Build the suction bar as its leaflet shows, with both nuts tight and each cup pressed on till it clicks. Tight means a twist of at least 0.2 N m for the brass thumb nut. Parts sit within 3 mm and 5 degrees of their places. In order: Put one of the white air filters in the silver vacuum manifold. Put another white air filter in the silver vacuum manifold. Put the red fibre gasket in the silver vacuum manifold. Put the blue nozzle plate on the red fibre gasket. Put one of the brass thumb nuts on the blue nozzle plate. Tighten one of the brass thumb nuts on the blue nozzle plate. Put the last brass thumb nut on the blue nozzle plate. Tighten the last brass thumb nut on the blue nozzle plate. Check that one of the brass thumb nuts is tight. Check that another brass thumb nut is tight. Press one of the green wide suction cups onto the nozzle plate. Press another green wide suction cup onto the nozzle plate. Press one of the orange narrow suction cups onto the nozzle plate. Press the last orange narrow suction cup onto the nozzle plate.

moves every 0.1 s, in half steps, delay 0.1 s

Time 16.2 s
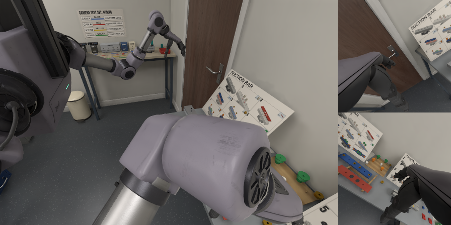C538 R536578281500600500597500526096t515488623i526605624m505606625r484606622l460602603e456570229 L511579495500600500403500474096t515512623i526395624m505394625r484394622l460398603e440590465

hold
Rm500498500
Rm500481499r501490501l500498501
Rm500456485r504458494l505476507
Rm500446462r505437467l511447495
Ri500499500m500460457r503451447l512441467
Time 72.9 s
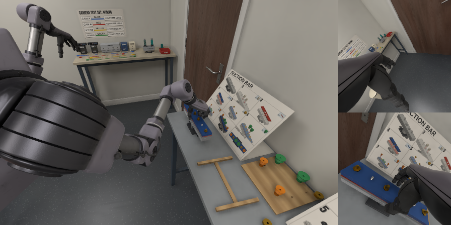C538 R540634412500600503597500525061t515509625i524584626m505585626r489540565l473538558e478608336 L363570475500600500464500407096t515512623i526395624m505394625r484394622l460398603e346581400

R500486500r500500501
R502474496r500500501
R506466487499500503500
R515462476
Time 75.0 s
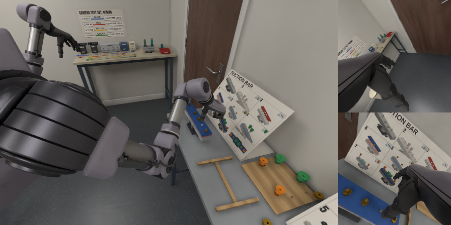C538 R555624397499600503597500525069t515491623i526604625m505545584r489540566l473538559e492610326 L363570475500600500464500407096t515512623i526395624m505394625r484394622l460398603e346581400

Rm500499494
hold
Rm500500497
hold
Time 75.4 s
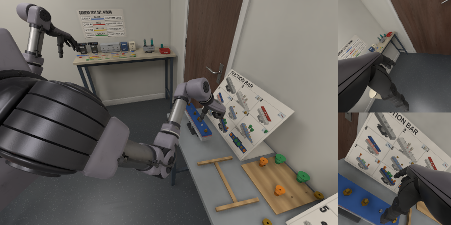C538 R555624397499600503597500525071t515488623i526605625m505543575r489540566l473538559e492610326 L363570475500600500464500407096t515512623i526395624m505394625r484394622l460398603e346581400

hold
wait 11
R509492477503510501500
R518482452507520503500
R526478427510526501500
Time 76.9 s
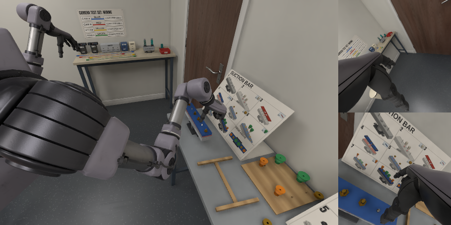C538 R557622392499600506598500518071t515488623i526605625m505543575r489540566l473538559e495610322 L363570475500600500464500407096t515512623i526395624m505394625r484394622l460398603e345581400

R528482419512530499500t500507501i499495501
R530486415513532498500t500511501i499492501
R534488417514532496500t500512501i499490501
R539492421513534494500t500511501i499490500
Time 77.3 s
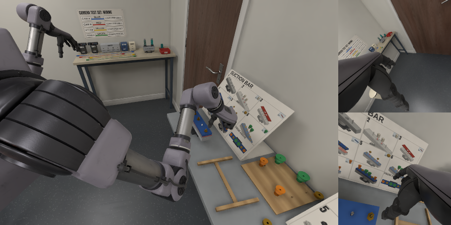C538 R563619375503599516600497495057t515498624i525596626m505543575r489540566l473538559e503612305 L363570475500600500464500407096t515512623i526395624m505394625r484394622l460398603e345581400

R542498426513534494500t500511500i499490500
R546502433513532494500t500511500i499490500
R553504436512532492500t500511500i499490500
R562508442512532492500t500511500i499489500
